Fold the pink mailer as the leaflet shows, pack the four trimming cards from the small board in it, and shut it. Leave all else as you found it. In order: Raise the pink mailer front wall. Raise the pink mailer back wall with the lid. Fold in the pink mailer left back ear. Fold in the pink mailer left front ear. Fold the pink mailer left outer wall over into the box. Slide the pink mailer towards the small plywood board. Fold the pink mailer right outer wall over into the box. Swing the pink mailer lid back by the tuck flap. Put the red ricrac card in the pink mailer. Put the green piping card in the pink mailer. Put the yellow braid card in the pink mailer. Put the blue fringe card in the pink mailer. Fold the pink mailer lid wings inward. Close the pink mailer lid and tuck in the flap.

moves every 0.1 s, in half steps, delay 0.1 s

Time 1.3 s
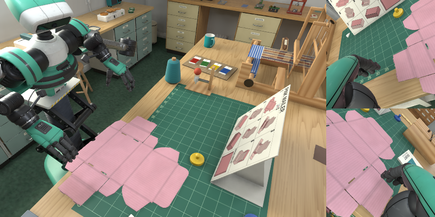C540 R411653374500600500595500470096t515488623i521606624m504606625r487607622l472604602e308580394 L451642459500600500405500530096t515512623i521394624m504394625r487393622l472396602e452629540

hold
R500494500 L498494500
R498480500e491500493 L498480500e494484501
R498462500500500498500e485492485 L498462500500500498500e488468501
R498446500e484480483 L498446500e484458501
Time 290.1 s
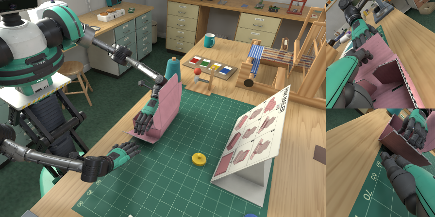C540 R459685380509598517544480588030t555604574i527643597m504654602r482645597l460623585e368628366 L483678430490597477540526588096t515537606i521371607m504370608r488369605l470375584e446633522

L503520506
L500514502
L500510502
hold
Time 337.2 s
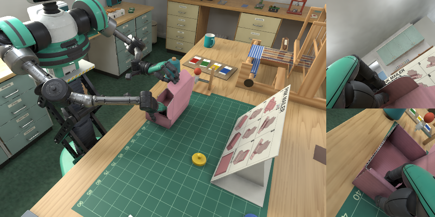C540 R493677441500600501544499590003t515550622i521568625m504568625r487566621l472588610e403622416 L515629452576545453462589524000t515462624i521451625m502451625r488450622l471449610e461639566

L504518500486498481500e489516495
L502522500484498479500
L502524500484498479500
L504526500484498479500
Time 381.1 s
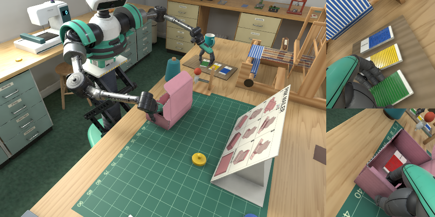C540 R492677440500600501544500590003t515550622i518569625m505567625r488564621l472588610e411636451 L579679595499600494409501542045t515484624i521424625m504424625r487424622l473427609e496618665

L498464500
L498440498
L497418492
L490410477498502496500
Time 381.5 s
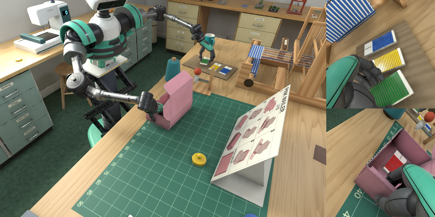C540 R493677440500600501544500590003t515550622i518569625m505567625r488564621l472588610e411636451 L579672595499600494409501542045t515484624i521424625m504424625r487424622l473427609e496617666

L482416459495504494500
L477424448495506492500
L474428440495508490500
L474436434493508489500
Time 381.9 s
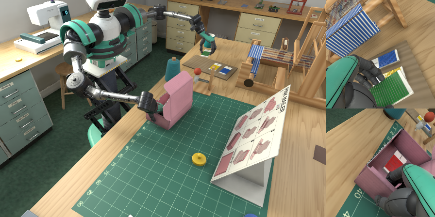C540 R493677440500600501544500590003t515550622i518569625m505567625r488564621l472588610e411635451 L576655588502600492410505544045t515484624i521424625m504424625r487424622l473427609e496616666

L471442428493508487500
L469448427491508485500
L467454423490508483500
L467462421490508483500
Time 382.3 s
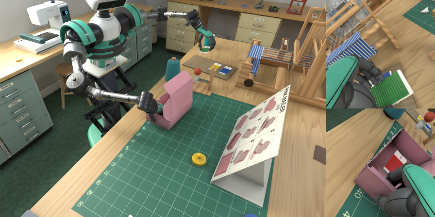C540 R493677440500600501544500590003t515550622i518569625m505567625r488564621l472588610e411636451 L571643574511599487414516548045t515484624i521424625m504424625r487424622l473427609e499618662

L464470417493508487500
L462480415495504492500
L458490413498502496500e539530442
L454496414
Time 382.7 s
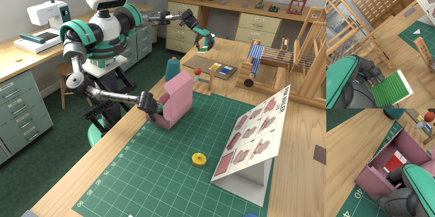C540 R492677440500600500544500590003t515550622i518569625m505567625r488564621l472588610e411635451 L564636558519596481418526551045t515484624i521424625m504424625r487424622l473427609e505624655

L448498416
L444500419
L443498423
L441498423
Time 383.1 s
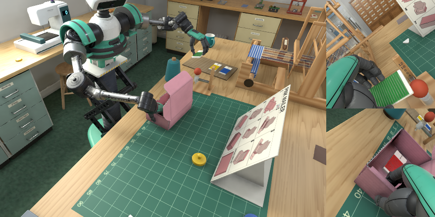C540 R493677440500600501544500590003t515550622i518569625m505567625r488564621l472588610e411635451 L554636541520596481418527551045t515484624i521424625m504424625r487424622l473427609e512629641

L437500425
L435502428e519508426
L435502432t499485498i500509499r500502500
L432508438500500504500
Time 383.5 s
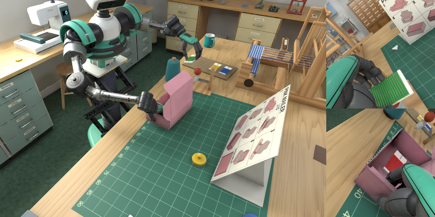C540 R493677440500600501544500590003t515550622i518569625m505567625r488564621l472588610e411635451 L541636526520596481418527551045t515484624i521424625m504424625r487424622l473427609e517633626

L426516443503500506500
L427522444505500506500
L428524440505500508500
L438526433505500508500e495504420
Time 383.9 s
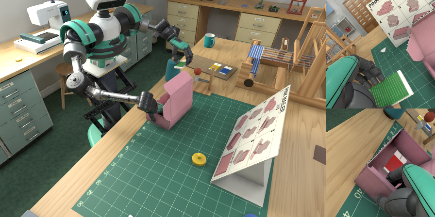C540 R493677440500600501544500590003t515550622i518569625m505567625r488564621l472588610e411635451 L527639514517597482418524551045t514484624i521424626m504424625r487424622l473427609e518635610

L445528427505502508500
Rt504534477m499493498r499495498 L455528422505502508500
L458530419505500510500
L462530417505500510500
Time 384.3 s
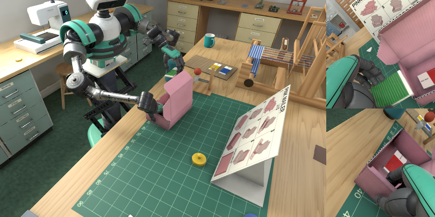C540 R493677440500600501544500590003t515550622i518569625m504567625r488564621l472588610e411635451 L515645500512598486417518553045t514484624i521424626m504424625r487424622l473427609e516636594

Ri503474490 L466532417505500510500
L476536418505500512500e469494431
L488542419507500511500
Rt502535476i498476491r501496499 L509550425505500512500
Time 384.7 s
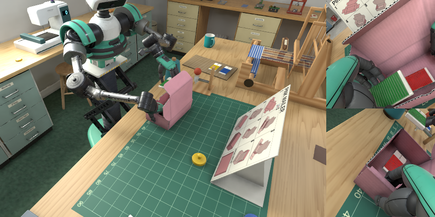C540 R493677440500600501544500590003t516550623i522568625m504567625r487564621l472588610e411635451 L508652483504599490416509553045t514484624i521424626m504424625r487424622l473427609e510636578

L522560434505500510500
L528572453
L524580474
L517574490
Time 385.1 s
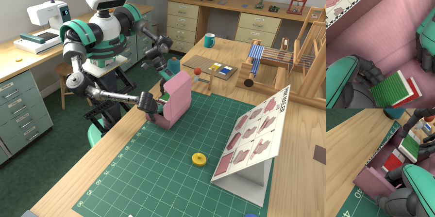C540 R492677440500600500544500590003t516550622i521569625m503567625r487565621l472588610e411635451 L510663470498600495415501553045t514484624i521424626m504424625r487424622l473427609e503636568

L508556497t501485498r500503499
L502532502498500500500
hold
hold
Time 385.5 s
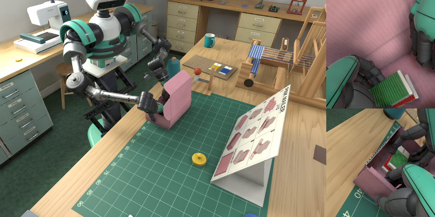C540 R493677440500600501544500590003t516550622i521569625m503567625r487565621l472588610e411635451 L512675468498600495415501553045t515484624i521424626m504424625r487425621l473427609e502641569

hold
L500502500
L500504498500504500500
L498508498500506500500
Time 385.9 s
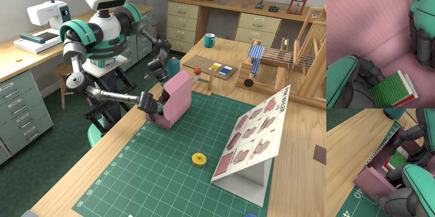C540 R493677440500600501544500590003t516550622i521569625m503567625r487565621l472588610e411635451 L512676468498600494415501553045t515484624i521424626m504424625r487425621l473427609e502641569

L498508498500506500500
L498506498500504500500e506498503
L500504500
L502504502
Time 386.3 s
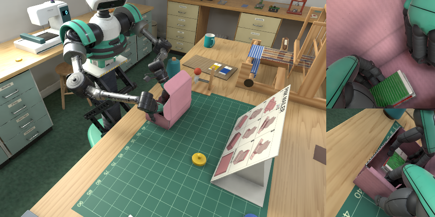C540 R493677440500600501544500590003t516550622i521569625m503567625r487565621l472588610e411635451 L512677468497600494418501557045t515484624i521424626m504424625r487425621l473427609e502641569

Rt501534477i500475491r500495498 L500504502
L500504500
L500504500
L500500500
hold
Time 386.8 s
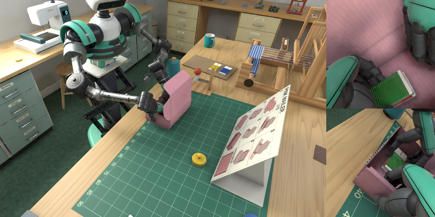C540 R493677440500600501544500590003t516550623i522568625m504567625r487564621l472588610e411636450 L512678468497600494418501557045t515484624i521425626m504424625r487425621l473427609e502641570

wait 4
Li500508499r501501500
L498498500t500493499i500504499m500502499r500501500
L498494500t500501500i500499500m500499500r499500500
L498478502500498500500r500499500l500499500
L498458504500496500500t500501500i500498500m500498500r500498500l500498500
L493432511498494500500t500502500i500498500m500498500r500497500l500497500
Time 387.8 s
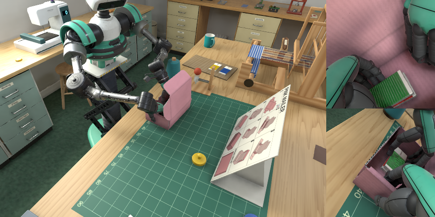C540 R493677440500600501544500590003t516550623i522568625m504567625r487565621l472588610e411636450 L512676468497600494417501556048t515486625i521423626m504423625r487424621l473427609e502641569

L486414519t500503500i500497500m500497500r500496500l500496500
L475412536498498496500t500505500i500493500m500494500r500493500l500491500
L469424553497500494500i500494500l500489500
L478436570495500488500t500502500e532490545
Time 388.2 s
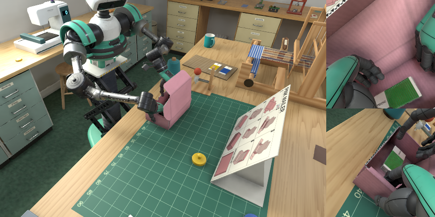C540 R493677440500600501544500590003t516550623i522568625m504567625r487565621l472588610e411636450 L509661472498600493416503554055t515489625i521419626m504419625r487419621l473422609e505637570

L498444583493500487500i500499500
L516454589493500487500
L530462590495500490500
L538466589497500490500
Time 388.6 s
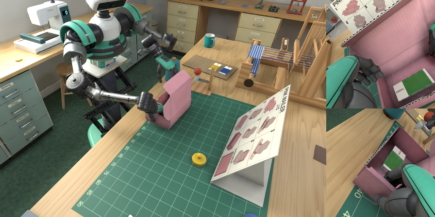C540 R493677440500600501544500590003t516550623i522568625m504567625r487565621l472588610e411636450 L508650487507599487416513553061t515491625i521416626m504416625r487416621l473413609e512636582

L544468590497500492500e526494588
L548470588495500492500
L554470583495500492500
L563472575495500492500
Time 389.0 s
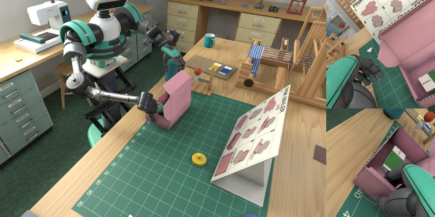C540 R493677440500600501544500590003t516550623i522568625m504567625r487565621l472588610e411636450 L517643504513598484417520552061t515491625i521416626m504416625r487416621l473413609e517636599

L570472566497500492500
L578478561497500494500e499484580
L580482561497500494500
Rt500534477m501493497r501495499 L582490561
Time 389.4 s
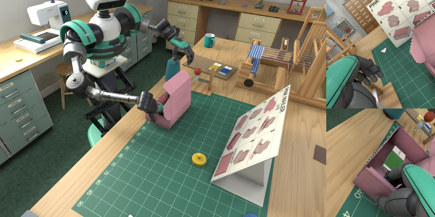C540 R493677440500600501544500590003t516550623i522568625m504567625r487565621l472588610e411636450 L531638518518596481418525552061t515491625i521416626m504416625r487416621l473413609e518634616

L580496561
L582500559
L584500559
L586502558
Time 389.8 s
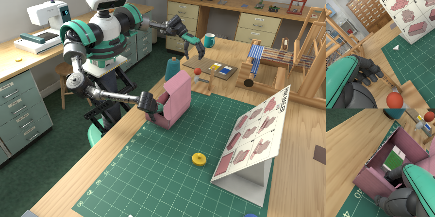C540 R493677440500600501544500590003t516550623i522568625m504567625r487565621l472588610e411636450 L548636530519596480419527552061t515491625i521416626m504416625r487416621l473413609e516632630

L584500561
L580502563e486482545
L576502565
L573504572500500500500
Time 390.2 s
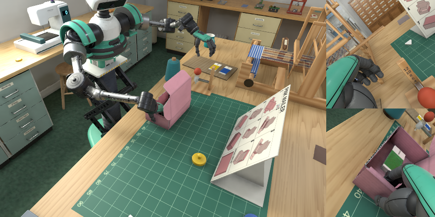C540 R493677440500600501544500590003t516550623i522568625m504567625r487565621l472588610e411636450 L565637542519596480419527552061t515491625i521416626m504416625r487416621l473413609e513630640

L565506576502500504500
L559518579505502510500
L553532577509506513500
L549544576512506517500
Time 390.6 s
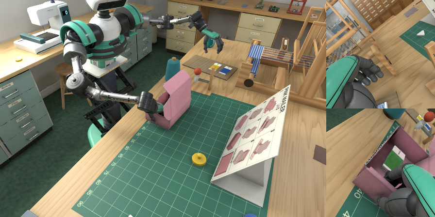C540 R493677440500600500544500590003t516550623i522568625m504567625r487565621l472588610e411636450 L579639556516597482418523553061t515491625i521416626m504416625r487416621l473413609e510627647

L545552572514506519500
L542560568512506517500
L542566564509506513500
L540572561507506509500
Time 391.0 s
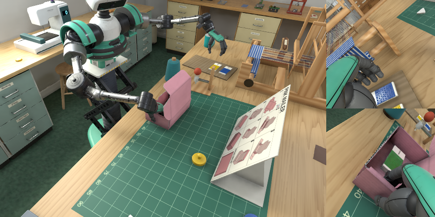C540 R493677440500600501544500590003t516550623i523568625m504567625r487565621l472588610e411636450 L589651573502599490419508559061t515491625i521416626m504416625r487416621l473413609e509628648

L535576551507504507500
L523586534
L512590517502500502500
L503580506e494514503
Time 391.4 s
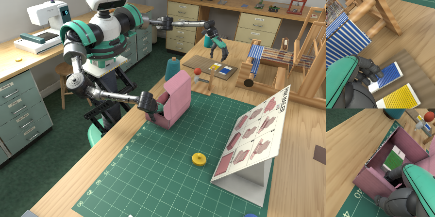C540 R493677440500600500544500590003t516550623i523568625m504567625r487565621l472588610e411636450 L595665582497600494421502561061t515491625i521416626m504416625r487416621l473413609e509630647

L500558502
L500530502
hold
hold
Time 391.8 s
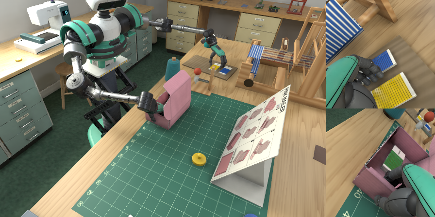C540 R493677440500600500544500590003t516550623i523568625m504567625r487565621l472588610e411636450 L595678583497600494421501561061t515491625i521416626m504416625r487416621l473413609e508633647

hold
L500500500
L500502500
L500504500
L500504500
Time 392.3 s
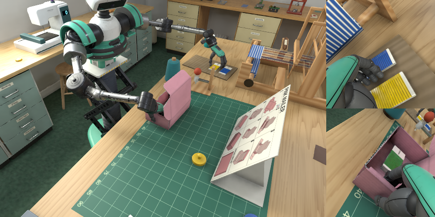C540 R493677440500600500544500590003t516550623i523568625m504567625r487565621l472588610e411636450 L595678583497600494421501561061t515491625i521416626m504416625r487416621l473413609e508633647

L498504500
L498504500
hold
L500504500
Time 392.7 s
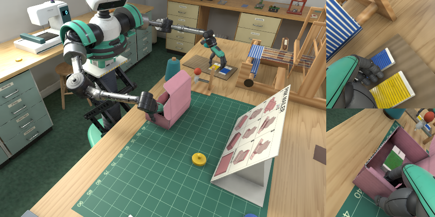C540 R493677440500600500544500590003t516550623i523568625m504567625r487565621l472588610e411636450 L595679583497600494421502561061t515491625i521416626m504416625r487416621l473413609e508633647

L500500500
Lt500499500
hold
Lm500499501
hold
Ri497475490r501494498
Lt500496500i500504500m500504500r500505500l499504500
Lt500495500m500505500l499505500
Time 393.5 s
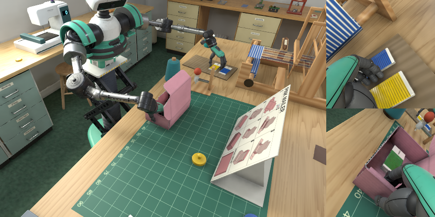C540 R492677440500600500544500590003t515550622i520568625m504567625r487565621l472588610e411636450 L595679582497600494421502561060t515490625i521416626m504416625r487416621l473414609e508633647

Li500505500m500505500r500505500l500505500
Lt500496500i500505500m500505500r500505500l500505500
Lt500496500i500505500m500505500r500505500l500505500
Lt500496500i500505500m500505500r500505500l500505500
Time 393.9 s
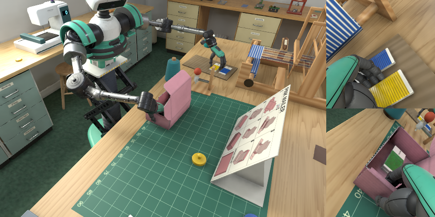C540 R492677440500600501544500590003t514550622i518568625m504567625r487565621l472588610e411636450 L595679582498600494421502561049t515485625i521422626m504421625r487423621l473421609e508633647

Lt500501500i500501500m500505500r501500500l500505500
Lt500498500i500501500m500501500r501500500
Lt500492499i500503499r500501500
L500502500t501486498i500506499m500502499
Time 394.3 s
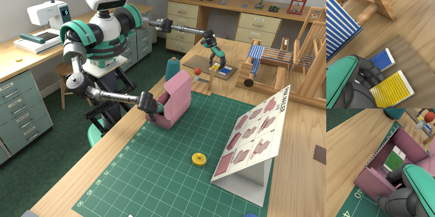C540 R492677440500600501543500590003t514550622i518568625m504567625r487565621l472588610e411636450 L595679582497600494421502561048t515486625i521423626m504424626r488424621l473426609e508633647

Lt501484498i500508499m500503499
L500502500r500502500
Lt500485498i500509499m500505499l500501500
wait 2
L500496500
L500490500
L500478500
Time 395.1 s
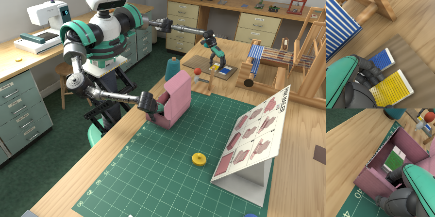C540 R492677440500600501543500590003t514550622i518568625m504567625r487565621l472588610e411636450 L595679582497600494421501561045t515484624i521424625m504424625r487424622l473427609e508633647

L500464500
L498440498
L495418494500500498500
L488408483498498496500
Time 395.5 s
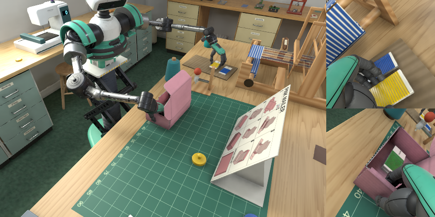C540 R493677440500600501543500590003t514550622i518568625m504567625r487565621l472588610e411636450 L595672582497600494421501561045t515484624i521424625m504424625r487424622l473427609e509631648

L479412470495498494500
L472420456495496492500
L467424449493496491500
L462432441493494489500
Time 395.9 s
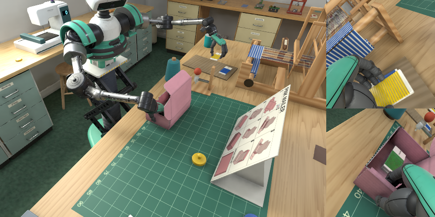C540 R493677440500600500544500590003t514550622i518568625m504567625r487565621l472588610e411636450 L592654577501600492420506559045t515484624i521424625m504424625r487424622l473427609e509628648

L458438438491494487500r501503499
L454448432489494485500
L453456430488494483500
L451464426491496485500e507500487
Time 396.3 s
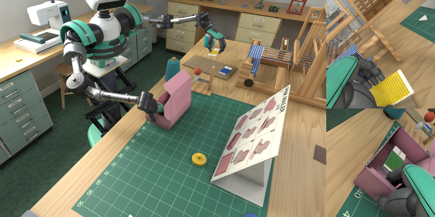C540 R493677440500600501544500590003t514550622i518568625m504567625r487565621l472588610e411636450 L584642564511598486418517555045t515484625i521424625m504424625r488425621l473427609e510627648

L447474425493496489500
L441484425495498494500
L435496428
Rt503534477 L432498434
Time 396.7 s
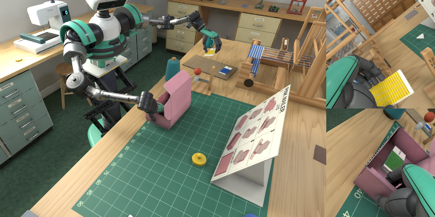C540 R493677440500600500544500590003t514550622i518568625m504567625r487565621l472588610e411636451 L573636549520596481418527551045t515484625i521424625m504424625r488425621l473427609e512628644

L426500439
L421498445
L417500445
L419498447e514506459
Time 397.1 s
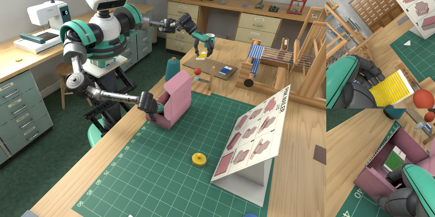C540 R493677440500600501544500590003t514550622i518568625m504567625r487565621l472588610e411636450 L559636537520596481419527551045t515484625i521424625m504424625r488425621l473427609e514631636

L421500445
L422500443
L422504441
L422510443500502502500
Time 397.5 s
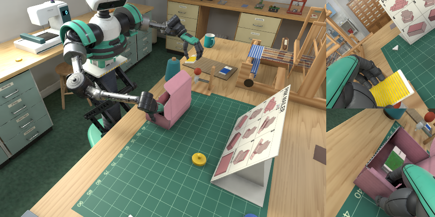C540 R493677440500600500543500590003t514550622i518568625m504567625r487565621l472588610e411636450 L542636526520596481419527551045t515484625i521424625m504424625r488425621l473427609e517632626

L425516445503500506500
L427520444505500508500e505504427
L430524442505500508500
L438528435505500508500
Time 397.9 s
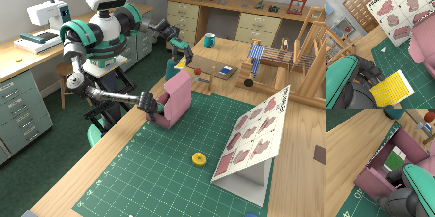C540 R493677440500600500544500590003t514550622i518568625m504567625r487565621l472588610e411636450 L527639515517597482418524552045t515484625i521424625m504424625r488425621l473427609e518634611

L445528429505500508500
L451530422505502508500
L456530420505502508500
L462530417505500508500
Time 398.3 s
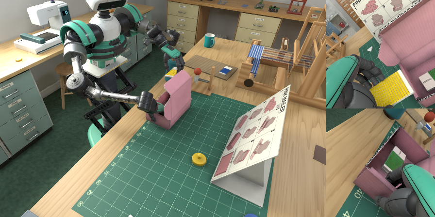C540 R493677440500600500544500590003t514550622i518568625m504567625r487565621l472588610e411636450 L515645501512598486417518553045t515484625i521424625m504424625r488425621l473427609e516636595

L466532417505500510500e473494422
L474536416505500512500
L484540417507500511500
L501548420507500511500
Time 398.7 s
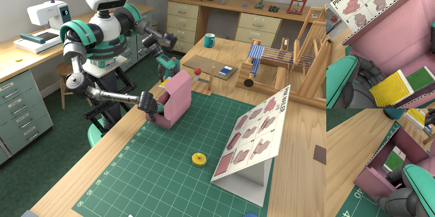C540 R493677440500600500544500590003t514550622i518568625m504567625r487565621l472588610e411636450 L508652484505599490416510553045t515484625i521424625m504424625r488425621l473427609e511635579

L515554428505500512500
L529566447
L531574467
L525568484t499485498r500501500
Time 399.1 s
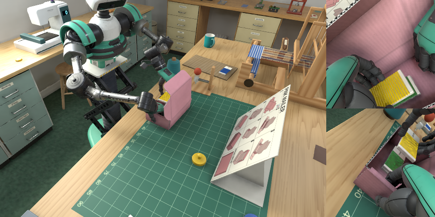C540 R493677440500600501544500590003t514550622i518568625m504567625r487565621l472588610e411636450 L509663470498600495416501554045t515484625i521424625m504424625r488425621l473427609e504636568

L512554495
L504530500
L502512502
hold
